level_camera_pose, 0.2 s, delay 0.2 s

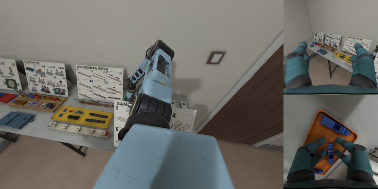R -88 618 538, -9 100 -2, -92 -9 -38, 23, tips 19 -20 131, 19 20 131, -19 20 131, -19 -21 131. L -421 123 -150, -48 7 88, 88 6 47, 112, tips 19 66 131, 19 -66 131, -19 -66 131, -19 66 131. Base. Head -80 44. Camera 640, 0 70 72, 100 0 0
R478654384491600498408491462023t500500500i500500500m500500500r500500500 L395531213452507588588506547112t500500500i500500500m500500500r500500500 B500500500 E500500

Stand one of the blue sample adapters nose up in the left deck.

R478654384491600498408491462010t500507500i500493500m500493500r500505500
